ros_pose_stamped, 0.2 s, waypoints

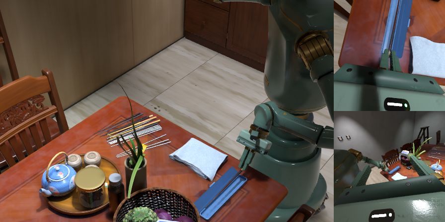R 418 -84 511, -6 100 -7, 99 7 11, 110. L 330 420 65, 39 41 -82, 71 -70 -1, 7. Camera 710 1598 1317, -7 -77 -64, -100 8 1
right_pose: {position: {x: 0.4178, y: -0.0837, z: 0.5112}, orientation: {x: -0.471, y: -0.559, z: -0.494, w: 0.471}}
right_gripper: {position: 0.1100}
left_pose: {position: {x: 0.3296, y: 0.4195, z: 0.0652}, orientation: {x: -0.882, y: -0.367, z: -0.272, w: 0.118}}
left_gripper: {position: 0.0066}

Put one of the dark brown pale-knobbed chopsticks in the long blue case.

right_pose: {position: {x: 0.4173, y: -0.0843, z: 0.5113}, orientation: {x: -0.471, y: -0.559, z: -0.492, w: 0.472}}
left_pose: {position: {x: 0.3299, y: 0.4257, z: 0.0532}, orientation: {x: -0.884, y: -0.368, z: -0.264, w: 0.116}}
left_gripper: {position: 0.0000}
